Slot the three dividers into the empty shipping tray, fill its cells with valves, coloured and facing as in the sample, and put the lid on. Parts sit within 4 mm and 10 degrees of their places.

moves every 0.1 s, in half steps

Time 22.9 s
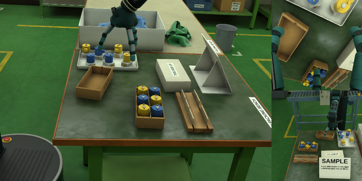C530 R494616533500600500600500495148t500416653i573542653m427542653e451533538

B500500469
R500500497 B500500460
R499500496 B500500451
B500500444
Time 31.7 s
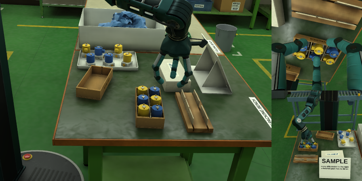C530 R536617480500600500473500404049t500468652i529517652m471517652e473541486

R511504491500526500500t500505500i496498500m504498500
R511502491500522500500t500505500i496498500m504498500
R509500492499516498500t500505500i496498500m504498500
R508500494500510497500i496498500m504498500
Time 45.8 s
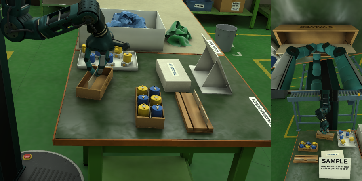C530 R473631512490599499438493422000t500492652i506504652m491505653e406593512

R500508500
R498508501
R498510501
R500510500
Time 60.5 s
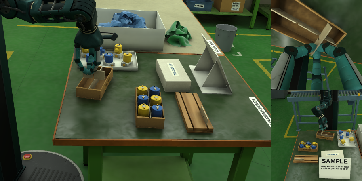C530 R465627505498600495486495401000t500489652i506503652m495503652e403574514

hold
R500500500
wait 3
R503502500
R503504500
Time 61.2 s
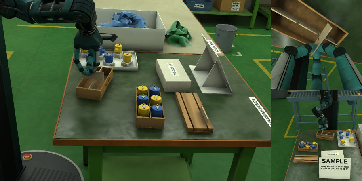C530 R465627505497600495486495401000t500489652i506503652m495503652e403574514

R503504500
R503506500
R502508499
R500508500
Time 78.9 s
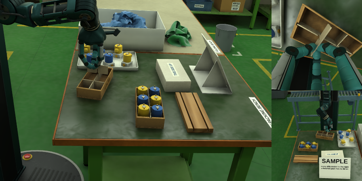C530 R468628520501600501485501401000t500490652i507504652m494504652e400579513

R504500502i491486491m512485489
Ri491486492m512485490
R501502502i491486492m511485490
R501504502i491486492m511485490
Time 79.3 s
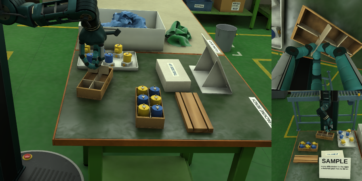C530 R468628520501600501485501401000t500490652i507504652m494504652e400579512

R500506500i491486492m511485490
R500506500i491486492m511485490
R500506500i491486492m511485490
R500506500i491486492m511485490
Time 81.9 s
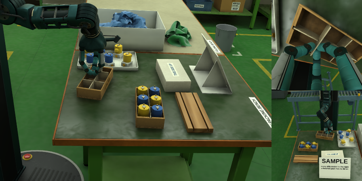C530 R468634520501600501485501401004t500487653i508505652m492504652e400579512

Rt500499499i502501500m498501500
Ri502501500m498501500
Rt500499500
hold
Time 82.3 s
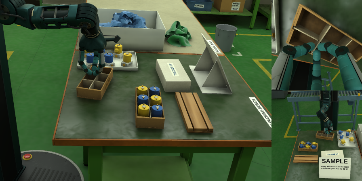C530 R468634520501600501485501401008t500486652i510506652m490506652e400579512

Rt500501500i501501500m499501500
Rt500501500i501501501
Rm498501501
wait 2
R500498500
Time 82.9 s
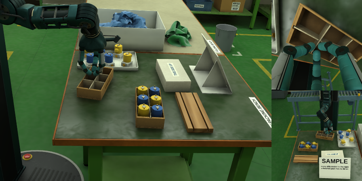C530 R468634520501600501485501401009t500487652i511506653m489507652e400579512

R500488500e500488500
R500472500e500472500
R500458500e502460499
R500450500e502458499
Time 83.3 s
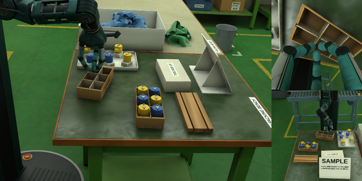C530 R468629520501600501485501401009t500487652i511506653m489507653e400574512

R500450500e502458499
R500456500e502458499
R500464500e500458500
R500478500e500464500
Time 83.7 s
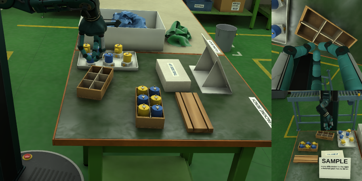C530 R468619520501600501485501401009t500487652i511506653m489507653e400564512

hold
hold
hold
hold
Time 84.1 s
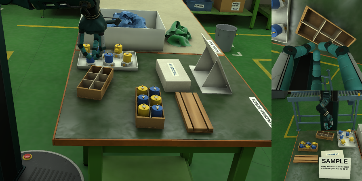C530 R468618520501600501485501401009t500487652i511506653m489507653e400562512

hold
R502498506t500499500i501501500
R504498515t500497500i503501500m498501500
R509500524
R511500529500502500500m498501500
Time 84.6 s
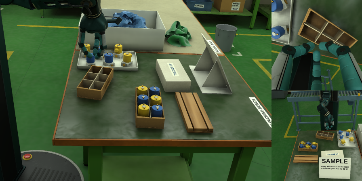C530 R469618523501600501485501401013t500485652i513507653m487507652e400562512

R513502538t500497500i503502500m497502500
R514502545500502500500
R515502550500502500500t500496500i504502500m496502500
R517502548500504500500t500498500i502501500m498501500
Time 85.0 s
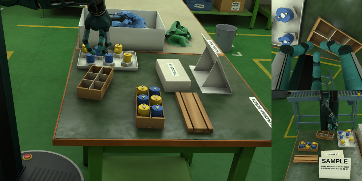C530 R472618532500600500483500401020t500481652i516509653m484509652e403563510

R516502547t500496500i504502500m496503500
R516502547t500498500i502501500m498501500
R516502547502502499500t500495500i505503500m495503500
R516502547500504500500t500498500i502501500m498501500
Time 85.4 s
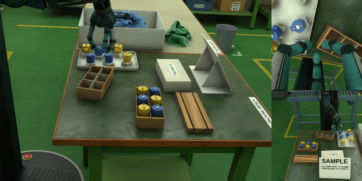C530 R476619542500600500481500402028t500477652i519511653m481511652e408563509

R516504547500504500500t500495500i505503500m495503500
R516508547t500498500i502501500m498501500
R514512545503502500500t500494500i505503500m495503500
R513518541t500496500
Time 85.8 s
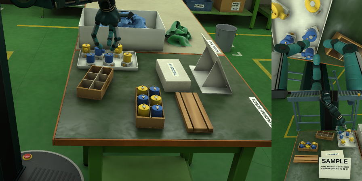C530 R479621552500600500479500402037t500473653i523513653m477513652e414563511

R508532525500502500500
R503542510
R501542502
R500534500
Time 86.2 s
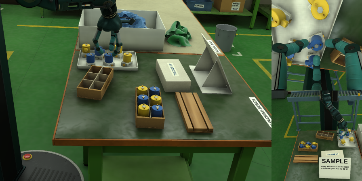C530 R480629556499600499478499402044t500470653i526515653m474515653e416563512

R499526498
R499518498
R500510500
hold
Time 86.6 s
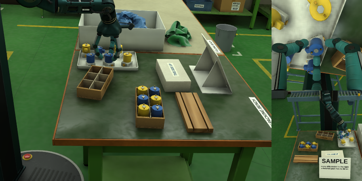C530 R480633556500600500478500402044t500470653i526515653m474515653e417563512

R500500500
hold
Rt500503500i497498500m503499500
Rt500505500i495497500m504497500
Rt500505500
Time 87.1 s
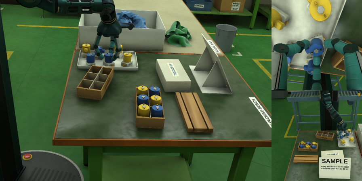C530 R480633556500600500478500402037t500474653i523513653m477514653e417563512

Rt500505500i495497500m504497500
Rt500505500i495497500m504497500
Rt500500499i495497500m504497500
Rt500502499i498499499m501499499
Rt500507497i492495496m507496496
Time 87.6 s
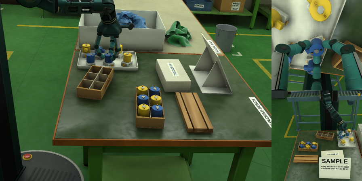C530 R480633556500600500478500402031t500476652i520512653m480512653e417563512

Rt500513496i486492493m513493494
Rt500515495i483490491m517490492
Rt500514494
Rt500509496i488493494m511493495
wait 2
R500494500
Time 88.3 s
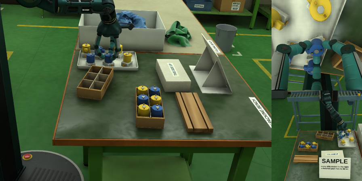C530 R480633556500600500478500402029t500477652i519511653m480511652e417563512

R500488500
R500480500
R498476501
R497468500
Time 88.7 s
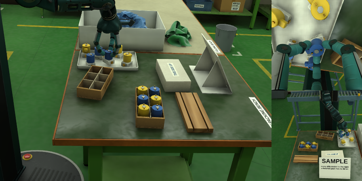C530 R480629556500600500478500402029t500477652i519511653m480511652e416563512

R497464497t500511496i486492493m513492494
R499464493t500512495i485491492m514491493
R498466488t500513494i483490491m516491492
R499472480500504500500
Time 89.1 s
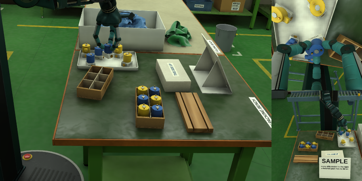C530 R479621554500600500478500402028t500478652i519511652m481511652e415563511

R500478472500508500500
R500488466500516500500
R501494463498526501500
R501498463500530500500
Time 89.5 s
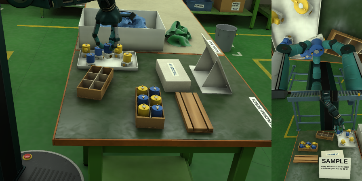C530 R479619547500600500464500407028t500478652i519511652m481511652e411563510

R501498463500532500500
R499498464500534500500
R499498467499534498500
R500498469497532500500
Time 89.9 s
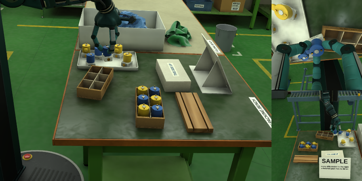C530 R479618539500600500442500419028t500478652i519511652m481511652e405563509

R503498469498532501500
R503498469500534500500
R501498470500534500500
R500496472499532498500
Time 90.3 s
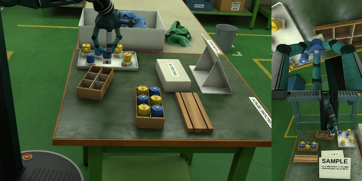C530 R480618532499600500423500436028t500478652i519511652m481511652e402562508

R500498472499532498500
R500500469500530500500
R500504469500524500500
R501512479500514500500
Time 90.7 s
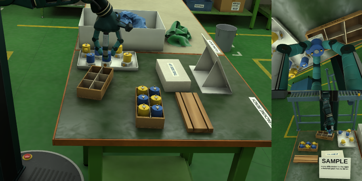C530 R480619526500600501412500452028t500478652i519511652m481511652e399562508

R500520490
R499518496
R499514498497500500500
R500506500
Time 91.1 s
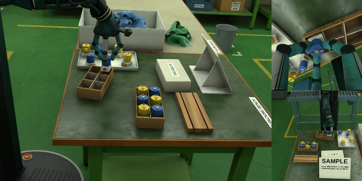C530 R480622525500600500412499453028t500478652i519511652m481511652e399562509

hold
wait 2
R500500500
R501502502
R500504503
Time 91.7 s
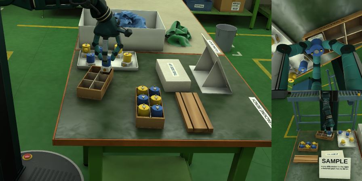C530 R480623525500600499412499453028t500478652i519511652m481511652e399562509

R500504503
R498504504
R498506501
R498510501
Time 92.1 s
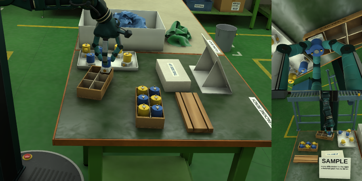C530 R480624526500600499412499453028t500478652i519511652m481511652e399562508

R500510500
R500508500
R500508500
R500510500
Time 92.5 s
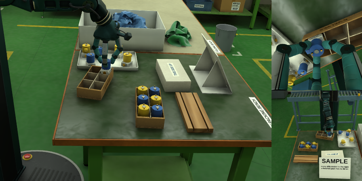C530 R480626526500600499412499453028t500478652i519511652m481511652e399562508

R500510500
R500510500
R500512500
R500512500
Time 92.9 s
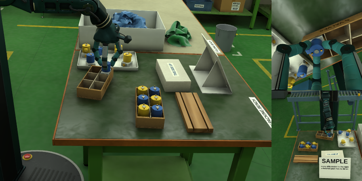C530 R480629526500600499412499453028t500478652i519511652m481511652e399562508

R500510500
R499510498
R499512498
R500512500
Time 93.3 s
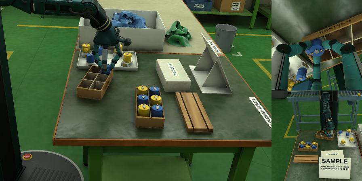C530 R480632526500600499412499453028t500478652i519511652m481511652e400562508

R501510502
R500508500
R500506500
R500504500
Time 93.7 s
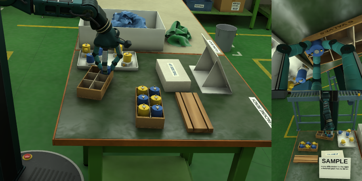C530 R480633526500600499412500453028t500478652i519511652m481511652e400562509

R500498500
hold
R500500500
hold
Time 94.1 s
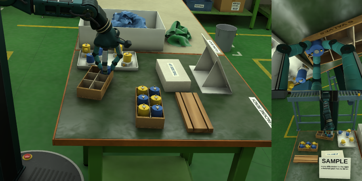C530 R480633526500600499412500453028t500478652i519511652m481511652e400562509

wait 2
Rt500511495i485491492m514491492
Rt500505498i493496497m507496497
Rt500499500i501500500m500500501
Rm499500500
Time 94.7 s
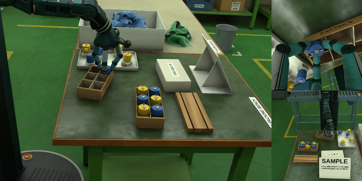C530 R480633526500600499412500453031t500476652i521512653m480512652e400562509

Rt500499500i501501500m498501500
Rt500498500i501501500m498501500
Rt500497500i503501500m497502500
Rt500497500m497502500
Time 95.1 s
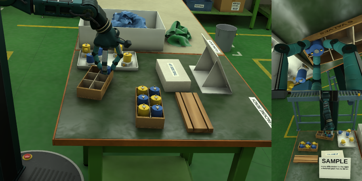C530 R480633526500600499412499453036t500473652i523513653m478513652e400562509

Rm497502500
hold
Rm499500500
Rt500501500
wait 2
R500494500
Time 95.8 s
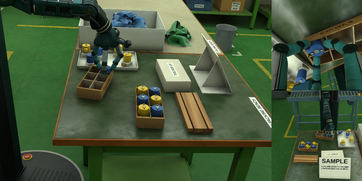C530 R480633526500600499412499453038t500473652i524514653m476514652e400562509

R500484500
R500474500
R500468503t500499500
R503466516501494502500
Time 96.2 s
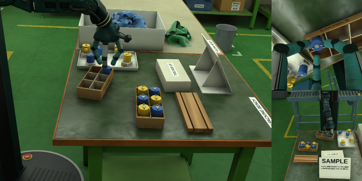C530 R480627526500600500412500453038t500473652i524514653m476514652e399562508

R506468529501486502500
R508476540502482499500
R508486548502478499500
R508492550500476500500
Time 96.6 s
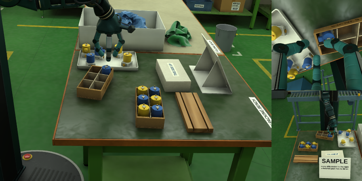C530 R481623535500600500420500440039t500472652i524514653m476514652e402562508

R508496550500474500500
R507500552501474502500
R508502550501474502500t500499500i501501499m499501500
R508502550500472500500
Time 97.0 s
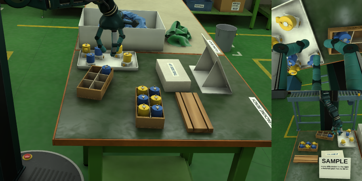C530 R483623547500600500433499426040t500472652i524514652m475514652e409563509

R508500550500472500500i501501500
R508500550503474500500
R508500550503474500500
R507500552500472500500
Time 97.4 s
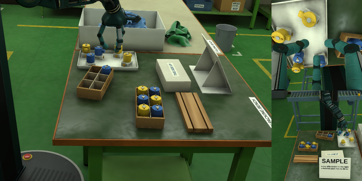C530 R484623558500600500450500413041t500471652i525514653m475514652e416563512

R508500550500472500500
R508500550501472502500
R508500553501472502500t500499500i501500500m499500500
R507500552502472499500
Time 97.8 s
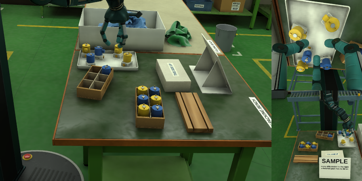C530 R486623569499600499470499405042t500471652i525515653m475515652e424562517

R508502550502472499500
R508502550501472502500
R508504550501474502500
R505516540500478500500
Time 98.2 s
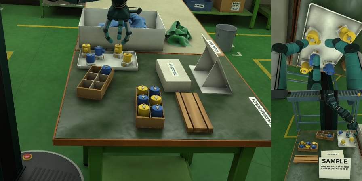C530 R488624580500600500489500401043t500470652i526515653m474515652e432560524

R505526527500484500500
R502532514
R501532504502498499500
R499528498
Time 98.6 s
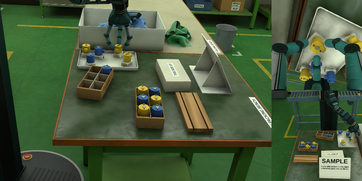C530 R488631583500600499495499400043t500470652i526515653m474515652e435558527

R499518498
R499510498
hold
R500500500
hold
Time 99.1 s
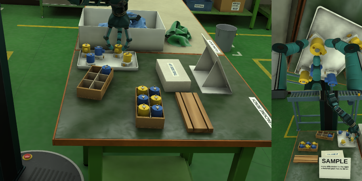C530 R488633583500600500495500400043t500470652i526515653m474515652e435558527

Rt500502500i499499500m501499500
R502500499t500504499i495497498m504498499
R503500497t500502500i498499500m501499500
Rt500504500i496498500m503498500
Rt500504501m503498501
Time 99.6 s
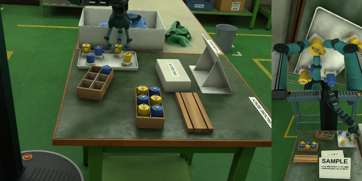C530 R488633582500600500495500400037t500474652i523513652m476514652e435558527

Rt500504500i496498500
Rt500499500i496498500m504498500
Ri501500500m505497500
R500500500t500502499i499499499m502499499
Rt500508498i492496497m507496497
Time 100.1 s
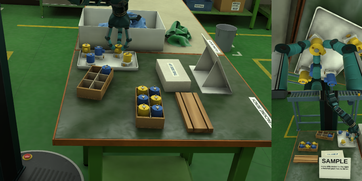C530 R488633582500600500495500400031t500475652i521512652m480511653e435558527

Rt500512496i487492494m512493494
hold
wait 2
R502490499
R502480499
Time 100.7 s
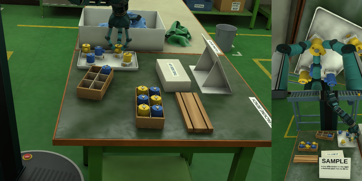C530 R488632582500600500495500400029t500477652i520512652m481511652e435558527

R500470500
R497462500500498500500
R495452497500488500500t500510496i486493494m513493494
R495448494500478500500t500512495i484492493m515492492
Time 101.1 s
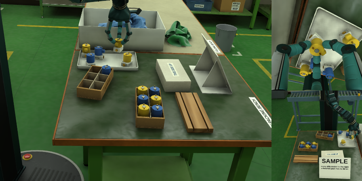C530 R488624582500600500498500400029t500477652i520512652m481511652e434559526

R497454490500470500500t500513494i483491491m516491491
R497464487498464501500i483491492
R497476484498462501500i483492492
R497484484500462500500i483492492
